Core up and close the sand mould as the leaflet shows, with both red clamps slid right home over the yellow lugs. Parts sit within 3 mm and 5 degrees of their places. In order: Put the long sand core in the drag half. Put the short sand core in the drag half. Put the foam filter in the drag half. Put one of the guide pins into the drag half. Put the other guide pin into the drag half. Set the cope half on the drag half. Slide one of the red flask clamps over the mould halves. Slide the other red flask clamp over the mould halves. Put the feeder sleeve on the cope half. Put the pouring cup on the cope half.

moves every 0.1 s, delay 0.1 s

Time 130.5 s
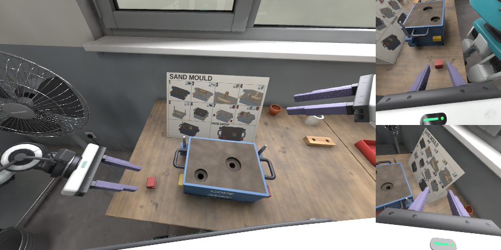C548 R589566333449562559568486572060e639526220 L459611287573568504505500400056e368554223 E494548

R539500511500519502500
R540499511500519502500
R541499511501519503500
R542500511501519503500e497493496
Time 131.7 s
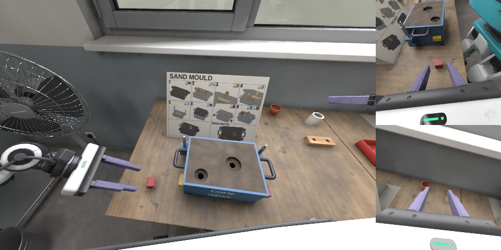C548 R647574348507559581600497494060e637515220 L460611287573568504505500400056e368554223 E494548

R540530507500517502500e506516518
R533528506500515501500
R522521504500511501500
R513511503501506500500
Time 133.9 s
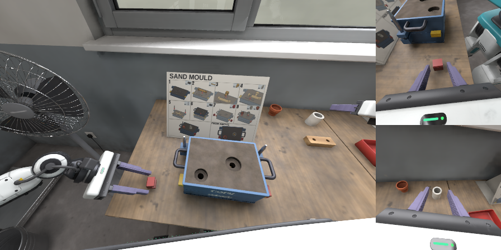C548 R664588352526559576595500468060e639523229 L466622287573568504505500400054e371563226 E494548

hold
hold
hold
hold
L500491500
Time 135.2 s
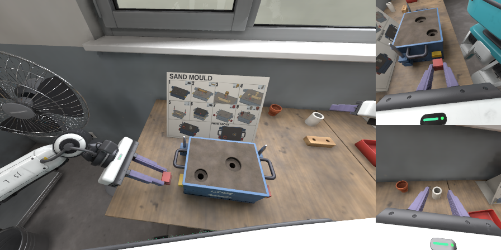C548 R664588351526559576595500467060e639523229 L483611288572568492489500401032e378572242 E494548

L509504500
L503501500
hold
hold
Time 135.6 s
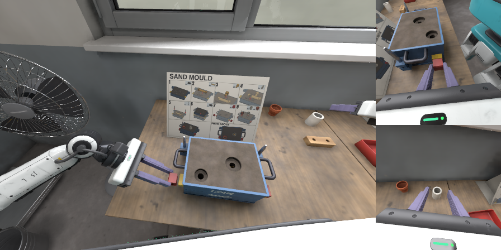C548 R664588352526559576595500468060e639523229 L487613288572568491488500401032e381575245 E494548

hold
L501500500
L504499500
L505499500
L505499500
L505500500
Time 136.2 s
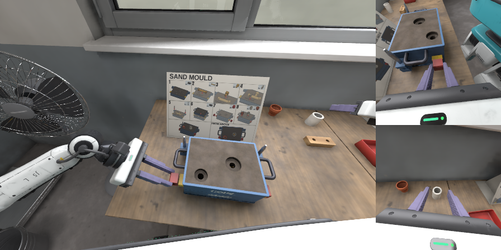C548 R664588352526559576595500468060e639523229 L488613288572568491488500401032e382576246 E494548

L505500499
L505500499
L506499499
L505499500
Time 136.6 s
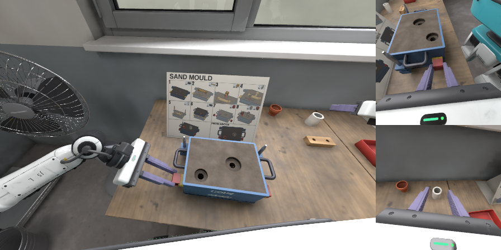C548 R664588352526559576595500468060e639523229 L490613288572568491488500401032e383577247 E494548

L505499500
L505499499
L505499499
L505499500
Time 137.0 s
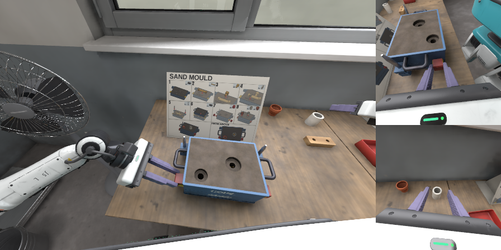C548 R664588352526559576595500468060e639523229 L493613287572569491488500401032e385578249 E494548

L503499500
L503499500500500499500
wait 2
L500500500500500500500
hold
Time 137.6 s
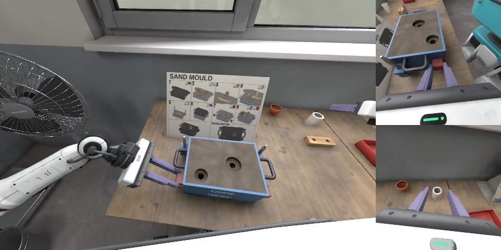C548 R664588352526559576595500468060e639523229 L493613287572569491487500401032e385578249 E494548

hold
hold
L501500500500500500514
L501500500500500500509
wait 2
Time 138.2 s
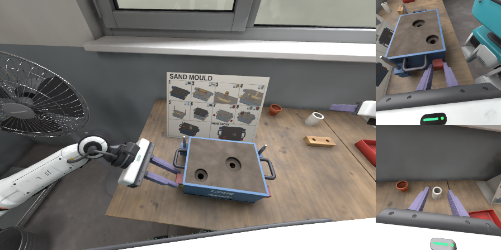C548 R664588352526559576595500468060e639523229 L493613287572569491487500401044e385578250 E494548

hold
hold
L498499500
L490495501500500499500
L480491503500500499519
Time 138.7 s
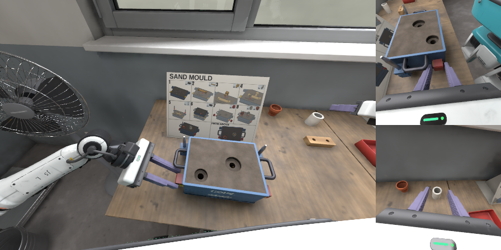C548 R664588352526559576595500468060e639523229 L493612287572569490487500401041e385578249 E494548

L467488504
L457485506
L453479506500498500500
L456472506500495499500
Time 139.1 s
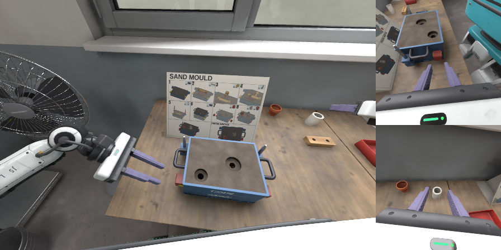C548 R664588352526559577595500468060e639523229 L477606289573568491488500401051e378571243 E494548

L466462504500490499500
L477453503500486499500
L487447502500483499500
L493446502500482498500
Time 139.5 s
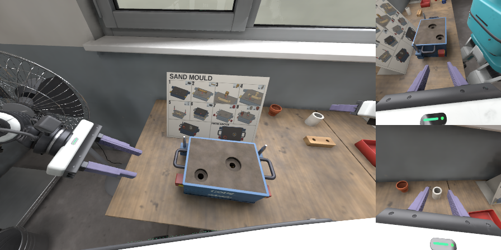C548 R664588352526559577595500468060e639523229 L463588291574568504505501400060e369555231 E494548

L496446501500482497500
L498446501500482497500
L499450501500482498500
L500456501500484498500
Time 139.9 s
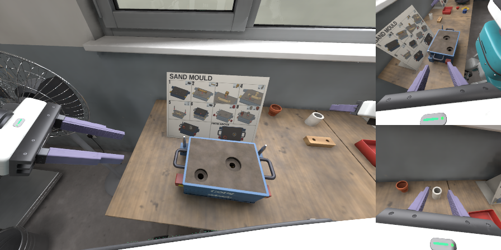C548 R664588352526559576595500468060e639523229 L462565292571566525533501406060e365539221 E494548

L500467501500489498500
L500480501500494498500
L500491501
hold
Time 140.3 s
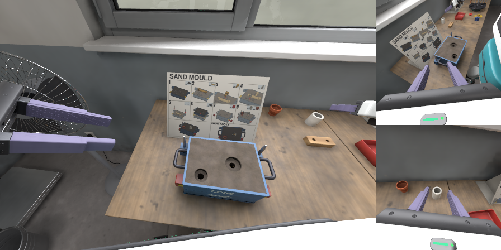C548 R664588352526559576595500468060e639523229 L461553292568564536547500412060e365536218 E494548

L500499501500500500500
hold
hold
hold
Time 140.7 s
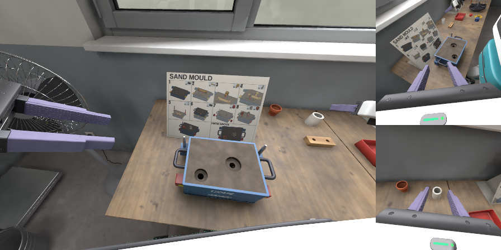C548 R664588352526559576595500468060e639523229 L461552292568564536547500412060e365536219 E494548

B494500500
B484500500
L501500498 B472500500
B462500500
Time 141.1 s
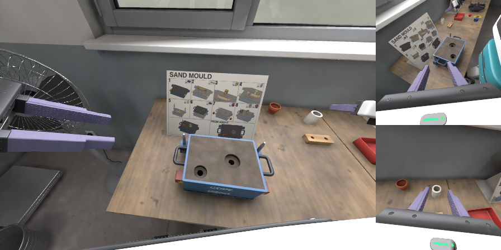C548 R664588351526559576595500468060e639523229 L461552292568564535547500412060e365536219 E494549

B453500500
B446500501
B440500501
B436500500
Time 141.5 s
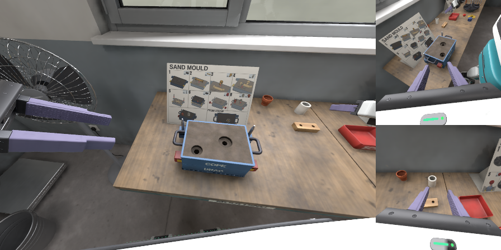C548 R664588351526559576595500468060e639523232 L461552292568564535547500412060e365536222 E494548

B435500500
B436500500
B438500500
B442500500
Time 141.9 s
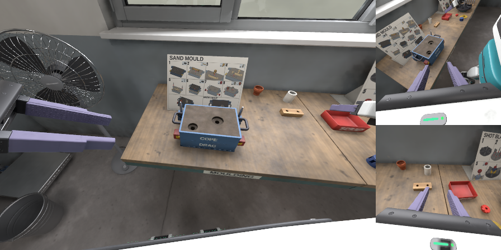C548 R664588352526559576595500468060e639523229 L461552292568564536547500412060e365536219 E494548

B449500501
B457500501
B466500500
B477500500
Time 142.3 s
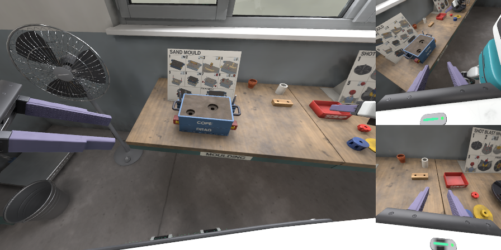C548 R664588352526559577595500468060e639523232 L461552292568564536547500412060e365536221 E494548

B488500500
B497500498
B501500493
B501500485
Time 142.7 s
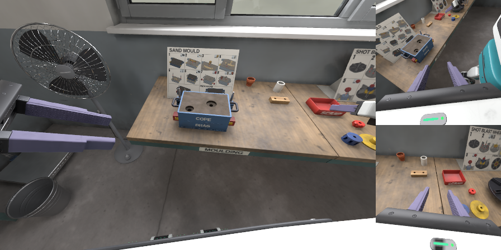C548 R664588351526559576595500468060e639523229 L461552292568564536547500412060e365536219 E494548

B499500476
R501500498 B499500468
B499500461
B500500455
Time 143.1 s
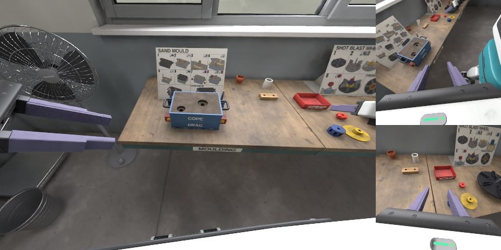C548 R665588351526559576595500467060e639523231 L461552292568564536547500412060e365536217 E494548

R500500500 B500500448
R501500499 B500500442
L501500500 B500500436
B500500432
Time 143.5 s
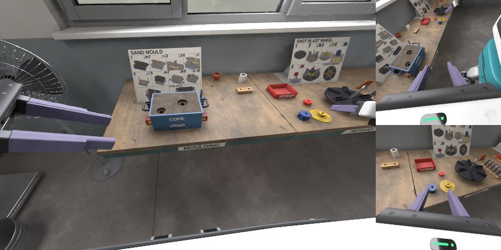C548 R665588351526559576595500468060e639522229 L462552292568564536547500412060e365537220 E494548

B500500428
B500500424
R501500499 B500500421
B500500420
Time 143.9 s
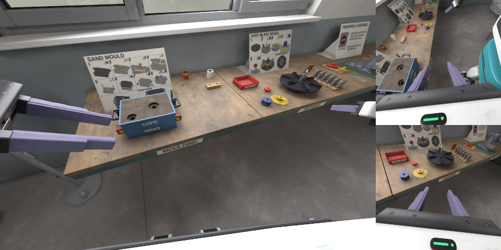C548 R665588351526559577595500468060e639522233 L462552292568564535547500411060e365537215 E494548

B500500419
B500500418
B500500418
B500500420
